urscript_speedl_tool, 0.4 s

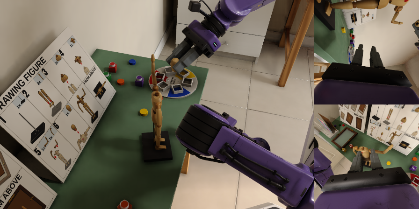R 50 502 659, -72 58 -39, -48 0 88, 25. L 125 704 667, -78 -13 61, 25 -96 11, 24. Base. Camera 807, 0 71 71, 100 0 0

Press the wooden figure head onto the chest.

speedl(in_tool([-0.016, -0.031, 0.034, -0.01, 0.01, 0.01]), a=5) # right
rq_move(213) # right
speedl(in_tool([0.000, 0.000, 0.000, 0.00, 0.00, 0.00]), a=5) # left
rq_move(190) # left
set_base([0.000, 0.000, 0.000])
